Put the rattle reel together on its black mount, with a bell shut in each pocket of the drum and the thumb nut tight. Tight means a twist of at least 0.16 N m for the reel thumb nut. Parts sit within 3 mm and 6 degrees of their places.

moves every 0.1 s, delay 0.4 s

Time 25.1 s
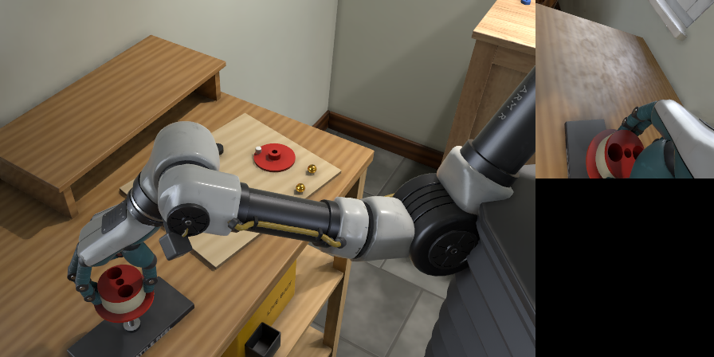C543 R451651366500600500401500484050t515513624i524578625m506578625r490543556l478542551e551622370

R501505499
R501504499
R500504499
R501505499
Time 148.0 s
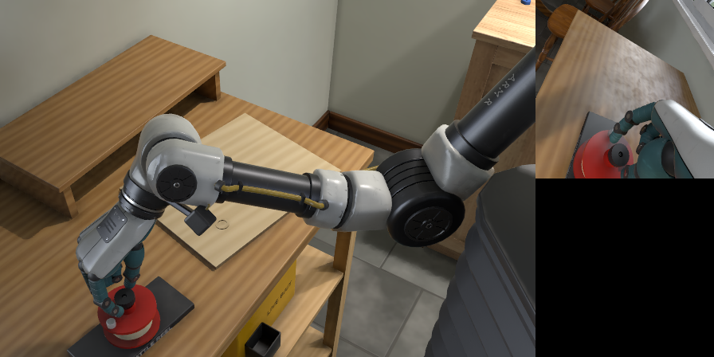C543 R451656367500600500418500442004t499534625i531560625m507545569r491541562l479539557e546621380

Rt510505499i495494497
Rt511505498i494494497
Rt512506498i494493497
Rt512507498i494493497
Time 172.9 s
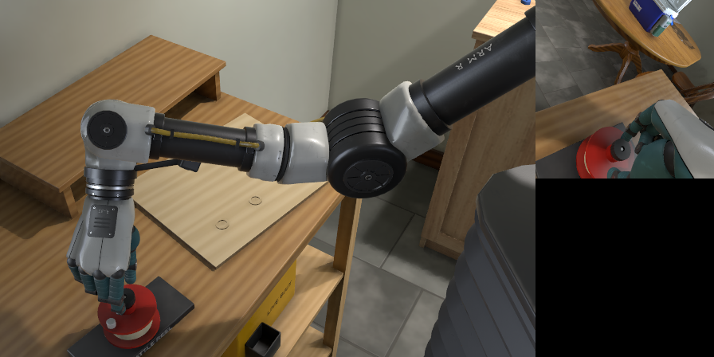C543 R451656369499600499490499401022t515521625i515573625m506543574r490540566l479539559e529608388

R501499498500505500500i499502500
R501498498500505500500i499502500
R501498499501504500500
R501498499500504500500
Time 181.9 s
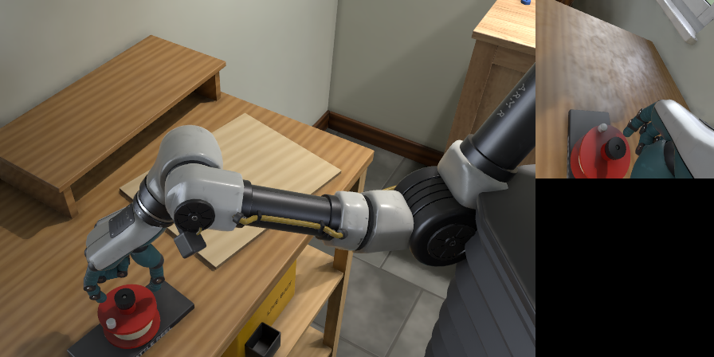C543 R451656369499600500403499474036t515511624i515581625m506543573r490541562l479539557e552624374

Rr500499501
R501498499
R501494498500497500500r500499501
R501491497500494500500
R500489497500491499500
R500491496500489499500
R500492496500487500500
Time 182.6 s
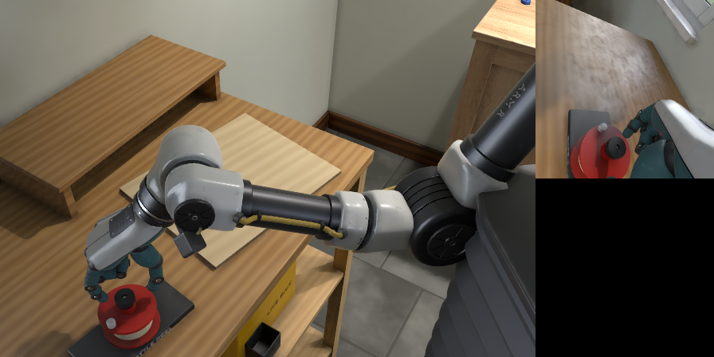C543 R452656369499600500404500474034t515513624i515580625m506543574r490541565l479540559e552624374

R500494497500486500500
R500495497500486500500
R500495497500487500500
R501496497500490500500
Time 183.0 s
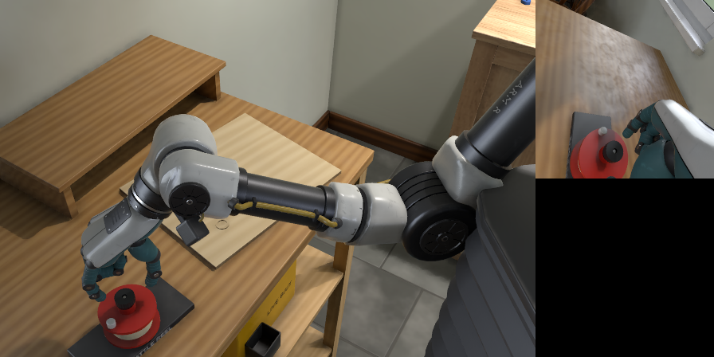C543 R451653368500600500407500463034t515513624i515580625m506543574r490540566l479540559e549623376

R501497498500493500500
R501498498500496500500
hold
hold
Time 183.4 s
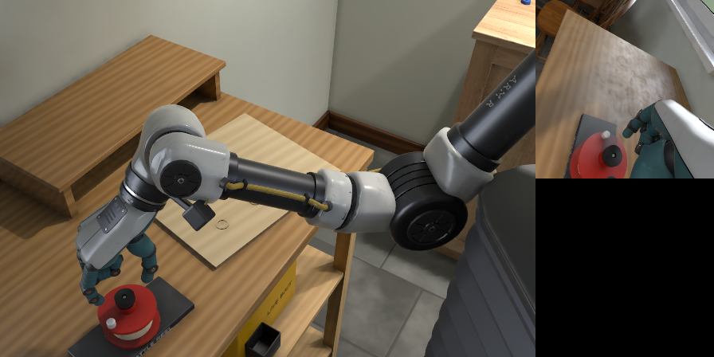C543 R451651367500600501417500444034t515513624i515580625m506543574r490540566l479540559e546621379

hold
Rt500499501i500502500m500500501
Rt500494501i502508501m499501511
Rt500486501i505513501m499510532
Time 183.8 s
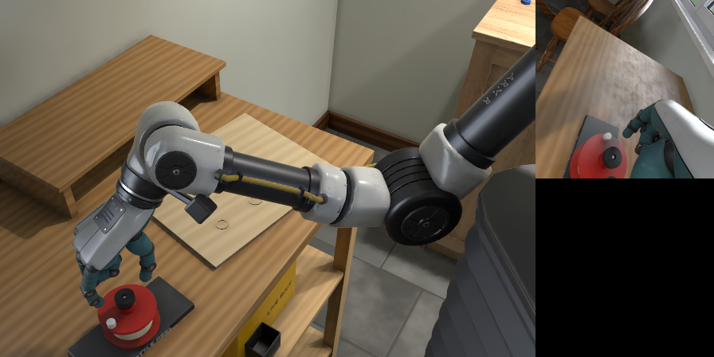C543 R451651367500600501420500440034t515513624i515580625m506543574r490540566l479540559e545621380

Rt500479499i505520499m499539547
Rt500481498i506515499m501559539
Ri505512498m501546520
Ri503505499m501527502
Rm500512499
hold
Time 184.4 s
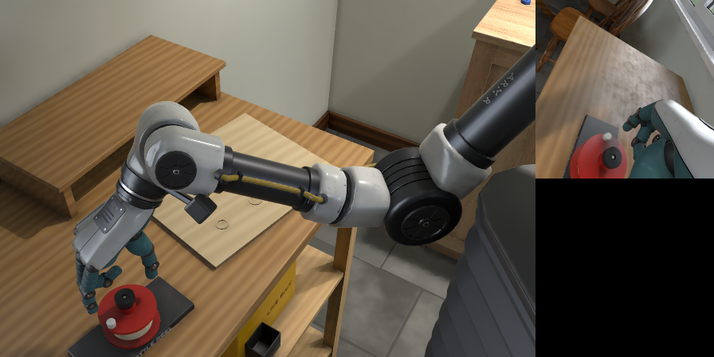C543 R451651367500600501420500440070t515496625i520598626m505563616r490540566l479540559e545621380

Rt500511501i500488501m500488500
Rm500488500
R501499499t500514501i500487500m500488500
R501500500t500512500i500490500m500488500
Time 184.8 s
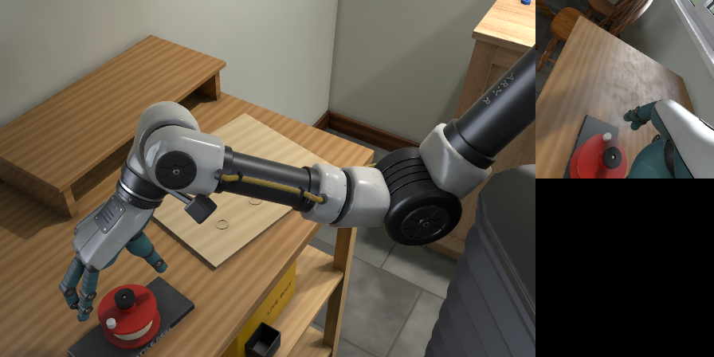C543 R451651367500600501420500440096t515488623i524606624m506604625r490540566l479540559e545621380

R501501500t500512500i500489500m500488500
R501501499t500512500i500488500m500488500
R501501499t500511500i500489500m500488500
Rt500510500i500490500m500493500
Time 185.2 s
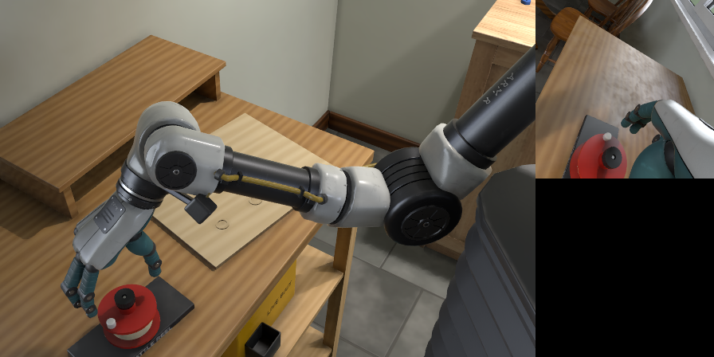C543 R451651367500600501420500440076t515501624i523591625m506593625r490540566l479540559e545621380

R501500499t500508500i500495500m500495500
R501501499t500502500i500496500m500497500
R501501499t500499500i500499500m500499500
R501501500t501505499i500495499m500496499r500500499
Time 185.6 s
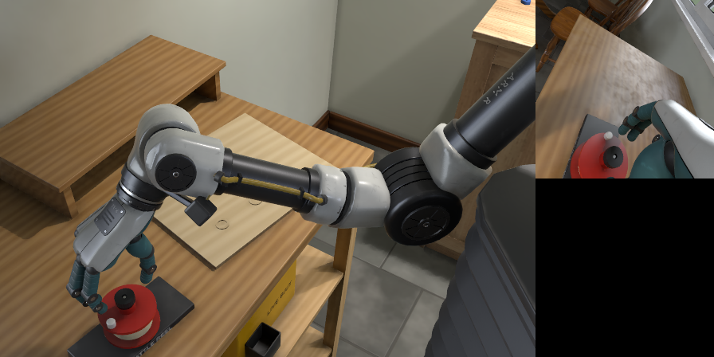C543 R451652367500600501420500440046t515515625i523577626m506577626r490540566l479540559e545621380

R501501500t500501500i500499500m500499500r499500500
R501501499t501507499i500496499m500496499r500500499l500500499
R501501499t500499500i500502500m500501500r500500501l500499500
R501501499
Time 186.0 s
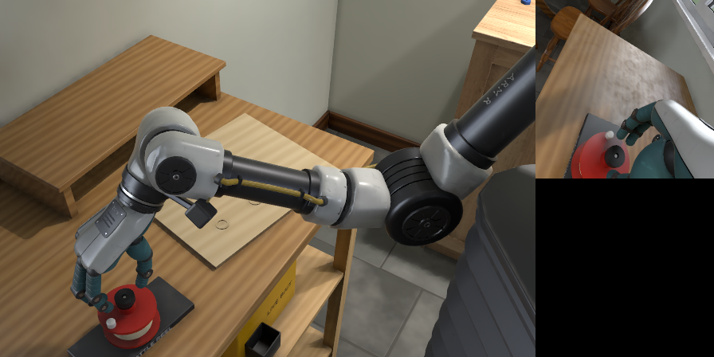C543 R451653367500600501420500440038t515519625i523573626m506573625r490540566l479540559e546621380

Rl500500501
R501500499
R501501499
hold
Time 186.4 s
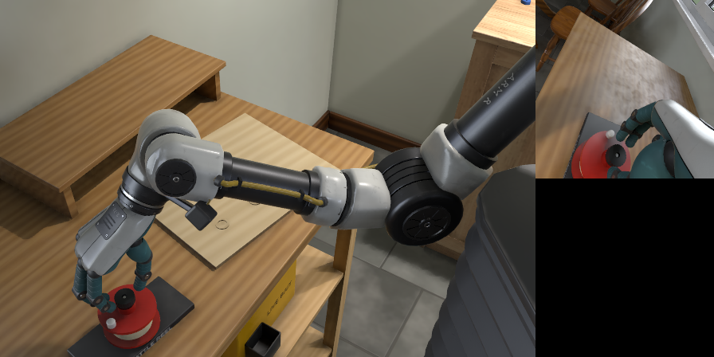C543 R451654367500600501420500440032t516524624i523570625m506571625r490540566l479539559e546621380

R501500499
R501501499
R501501499499499500500
R501500498
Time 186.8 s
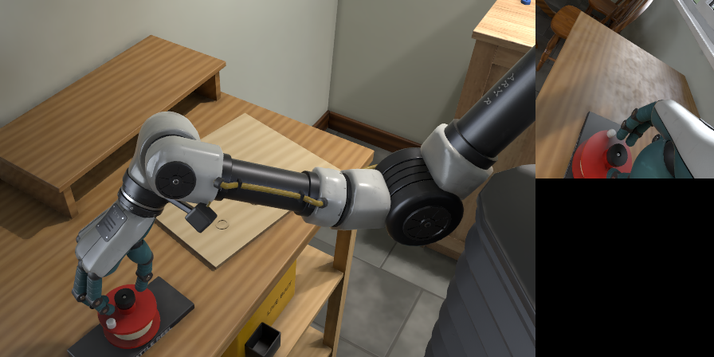C543 R451655367500600501420500440035t515522624i523572625m506572625r490540566l479539560e546621380

R501499499500500500500
hold
hold
hold
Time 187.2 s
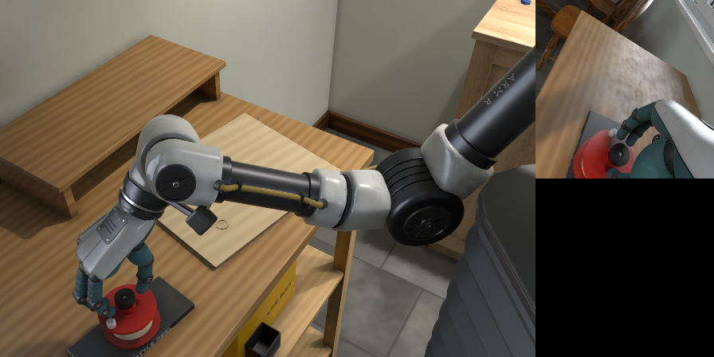C543 R451656367500600500420500440035t515521624i523572625m506572625r490540566l479539560e546621381

Rt500512500i500489500m500489500
hold
Rt500511500i500489500m500489500
Rt500505498i500500499m500500499r500500499l500500499
Rt502516494i499495497m500497497r500500497l500500497
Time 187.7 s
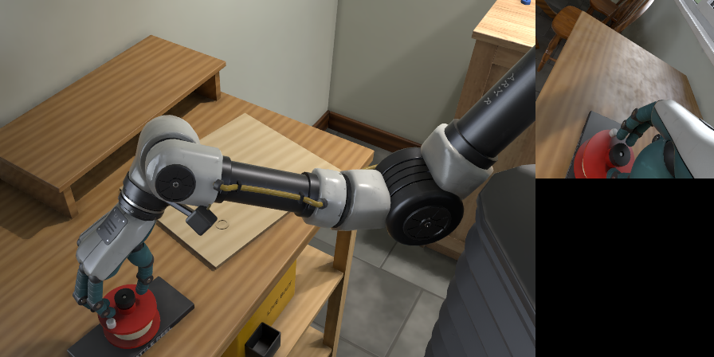C543 R451656367500600500420500440032t515523624i524570625m506571625r490540566l479539560e546621380

Rt503527489i498490496m500491495
Rt503528489i498488496m500489495r500500497l501500497
Rt503528489i498486496m500488495r500500497l501501498
Ri498485495m499487495r500500497l501501498
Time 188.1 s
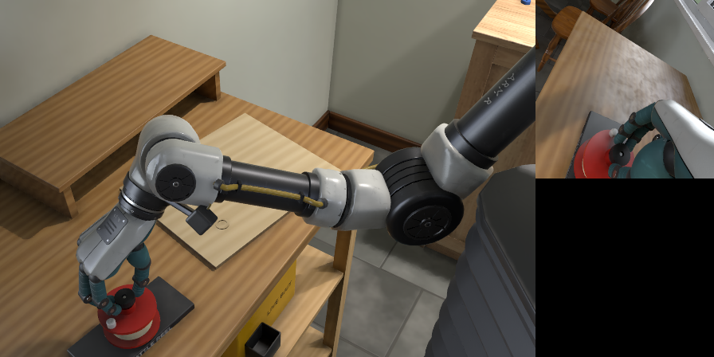C543 R451656367500600500420500440021t515528624i524565625m506564625r490540565l479539559e546621380

Rr500500497l500501498
Rt504528489m499488495r500500497l500500498
hold
R500497498500501501500i497487496r500501497l500501498
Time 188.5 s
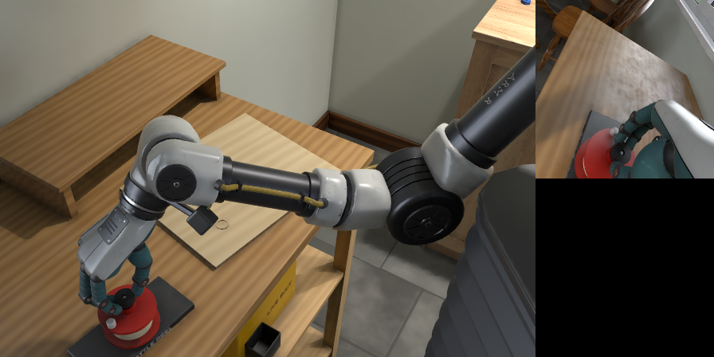C543 R451657367500600500420500440018t515530624i524564625m506563624r490540562l479540556e546621380

R500497498500502501500
R500497498500503500500
R500498499500503500500r500501499l500501498
R500498499500503500500
R500498499500503500500
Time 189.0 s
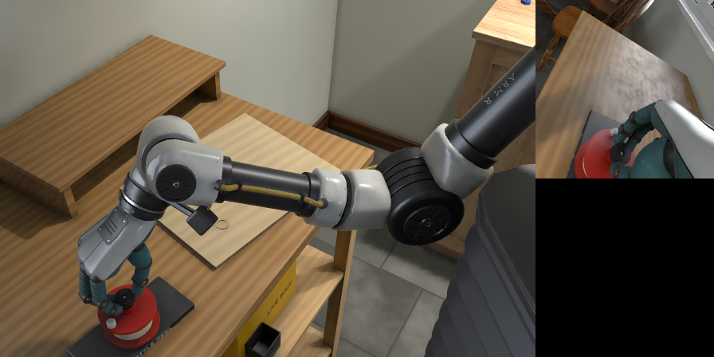C543 R451657367500600500420500440018t514530624i524563625m505562624r490541558l479541553e546622380

R500498499500503500500t505529488i498486495r499501499
R501498499500503501500
R501498498500503501500
R500497498500503500500
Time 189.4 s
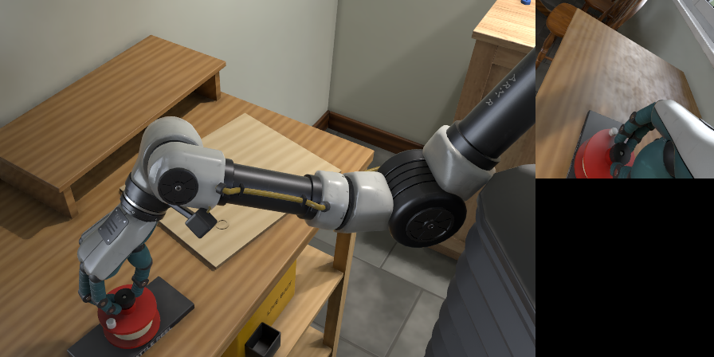C543 R451657367500600500417500444018t514530624i523564625m506562624r490542557l478542551e547622379

R500497498500503500500
R500498498500503500500
R500498498500503500500
R500497498500503500500
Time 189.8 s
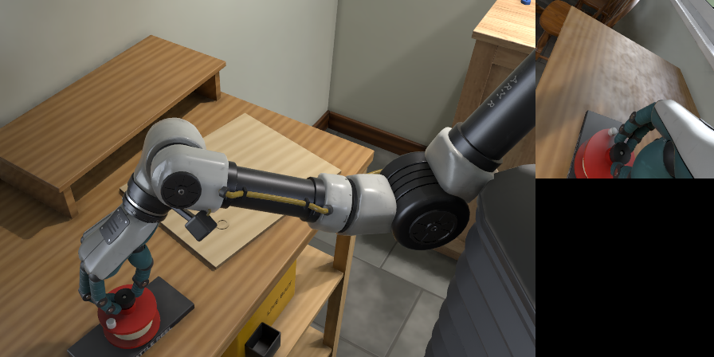C543 R451657367500600500415500447018t514530624i524564625m506562624r490542556l478542551e548622379

R500497498500503500500t508529489r500501500
R500498498500503501500
R500498499500503501500
R500498498500503500500
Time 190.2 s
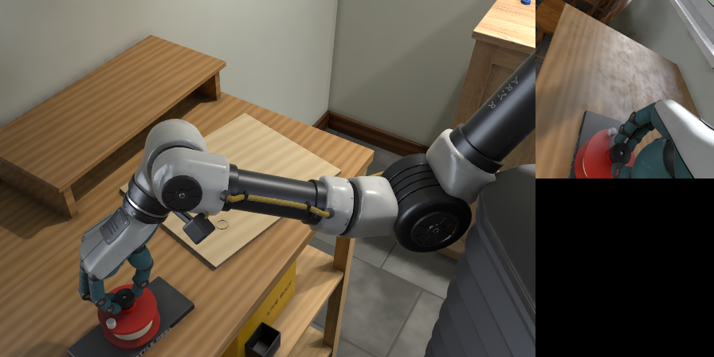C543 R451657367501600500413500450018t513530624i524564625m506562624r490542556l478542551e548622378

R500498498500503500500
R500497498500503500500
R500497499500504500500
R500497499500504500500
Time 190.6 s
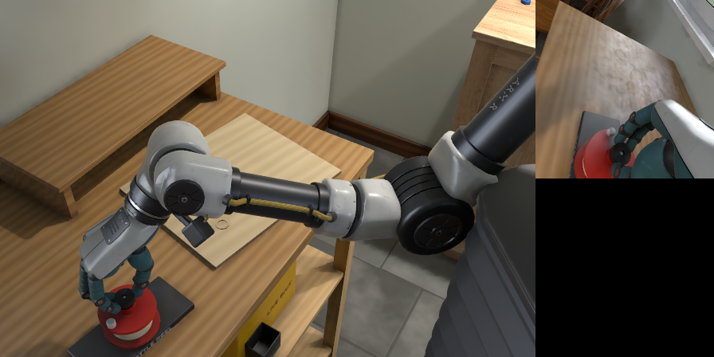C543 R451657367500600500411500454017t513530624i524563625m506562624r490543556l478542551e549622377

R500497499500503501500t510529488i497486495m500490496
R500497499500503501500
hold
R500497499500502500500
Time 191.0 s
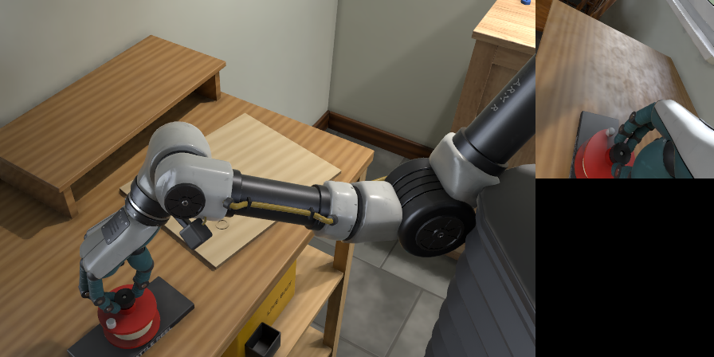C543 R451656367501600500409500458017t512530624i524563625m506562624r490543556l478542551e549623376

R500497499500502500500
hold
hold
R501497498501502500500t512529488
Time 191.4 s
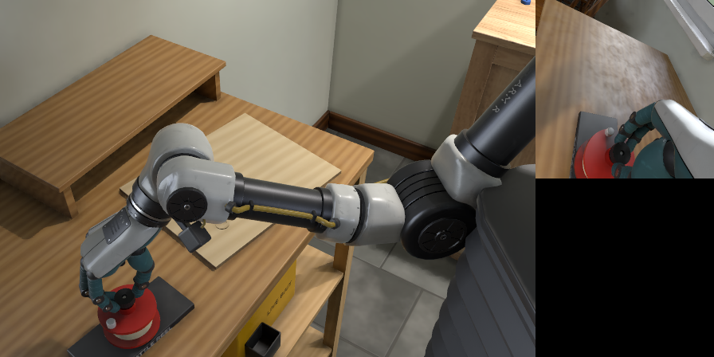C543 R451656367500600500408500460017t512530624i523563625m506562624r490543556l478542551e550623376

hold
R500498499500502500500
R500498499
hold
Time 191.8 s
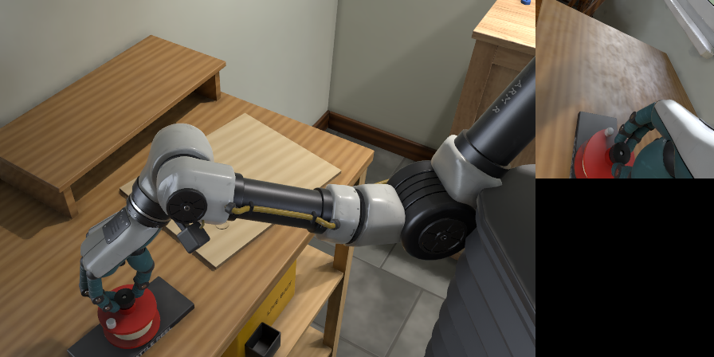C543 R451656367500600500408500461017t512530624i523564625m506562624r490543556l478542551e550623375

R500498499500501501500t505529488
R500498499500502501500
R500498499500503500500
R500498499500503500500t504529489
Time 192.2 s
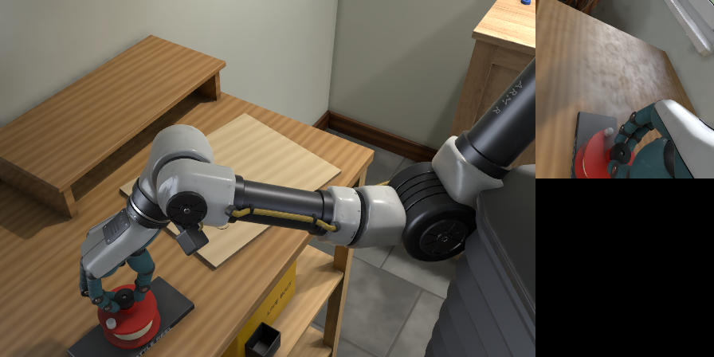C543 R451656367501600500407501463018t518530624i523563625m506563624r490543556l478542551e550623375

R500498499500503500500
R500498499500503500500
R500498499501503500500
R500498499501504500500
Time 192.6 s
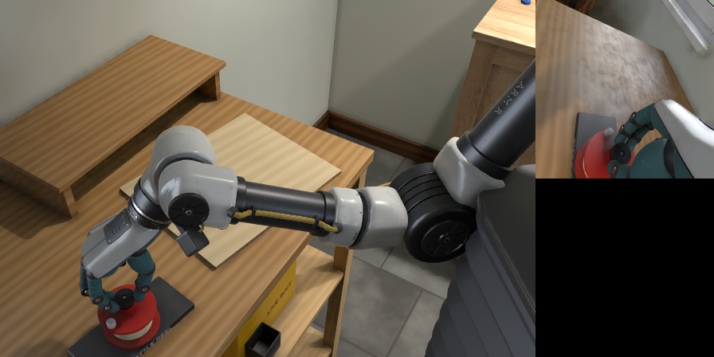C543 R451656367500600500406500465018t518530624i523563625m506563624r490543556l478542551e550623375

R499498499500504500500
R499498500500503501500t505529488
R500498500500503501500
R500498500500504500500
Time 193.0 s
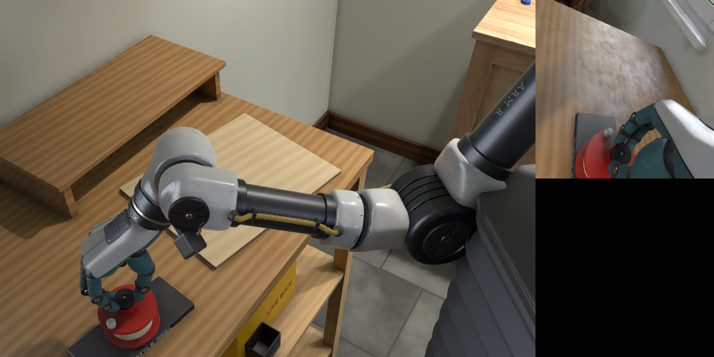C543 R451656367500600500405500468018t517530624i523563625m506563625r490543556l478542551e551623373

hold
hold
hold
R499498500500502501500
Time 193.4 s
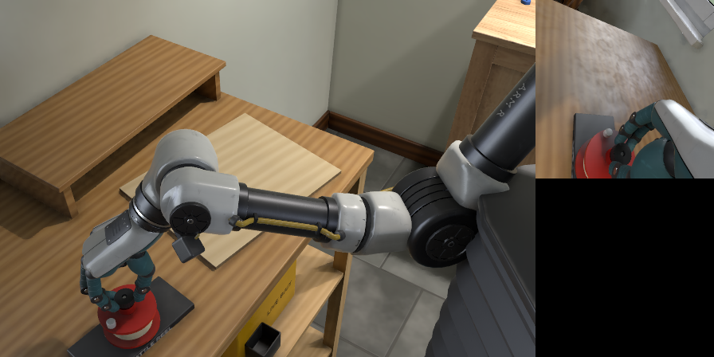C543 R451656367500600500404500472018t516530624i523563625m506563625r490543556l478542551e551623373

hold
hold
R499498500501501500500
hold
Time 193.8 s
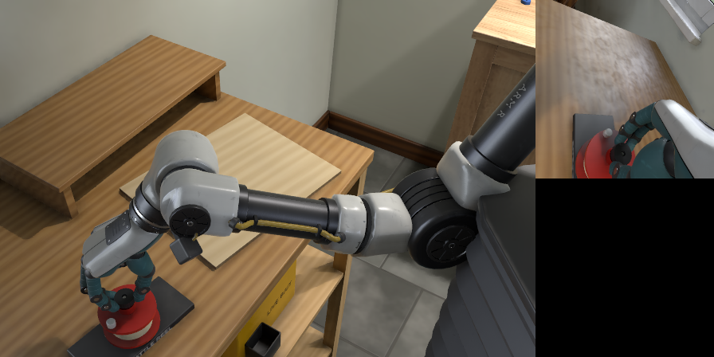C543 R451656367500600499403500474018t515530624i523563625m506563625r490543556l478542551e551623373

hold
hold
hold
hold
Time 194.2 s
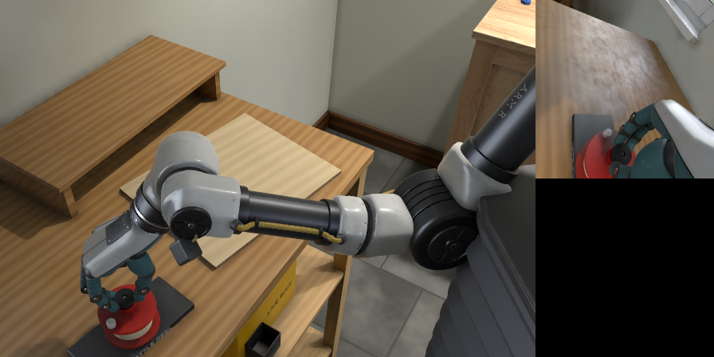C543 R451656367500600500403500475018t515530624i523563625m506563625r490543556l478542551e551623372

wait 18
R499498500500502500500t505529488i498487495m500488495
R499498500500503500500
R499498500500504501500
hold
R500497500501503500500
R500497500501504500500
R500498500500504500500
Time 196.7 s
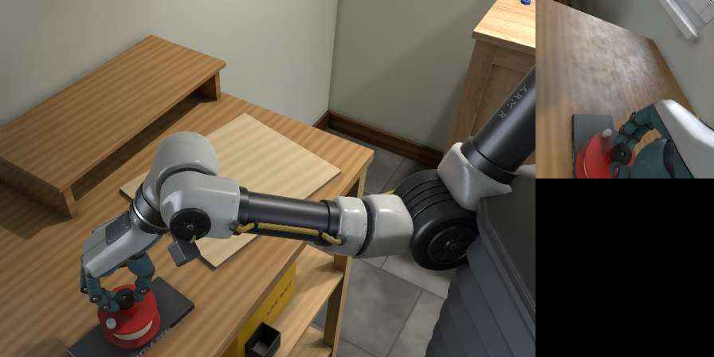C543 R451656366501600500403501477018t514530624i523562624m506563625r490543556l478542551e551623372

R500497500500503501500
R500497500500503500500
R500498500500504500500t508529488i498488496
hold
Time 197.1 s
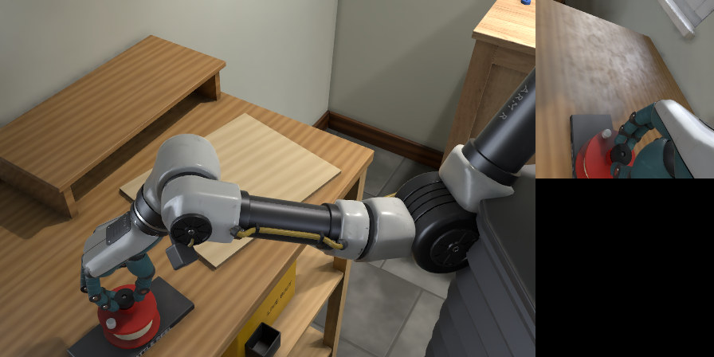C543 R451656366500600500402500481018t513530624i523562624m506564625r490543556l478542551e552623371

R500498500501503501500
R500498500501504500500
R500498500500504500500
Rt510529488m499487494
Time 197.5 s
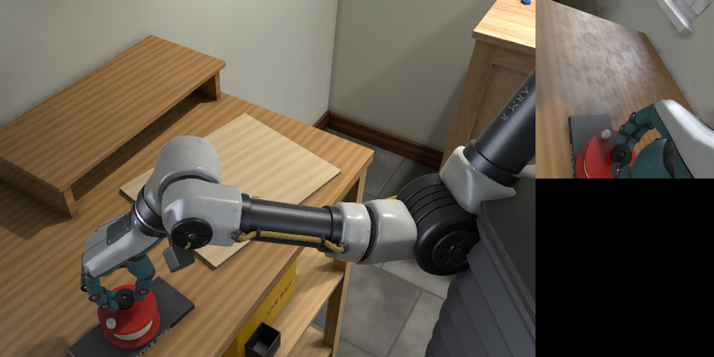C543 R451656366500600499401500485018t513530624i524562624m507564625r490543556l478542551e552623370

hold
hold
Rt510531487m499486494
hold
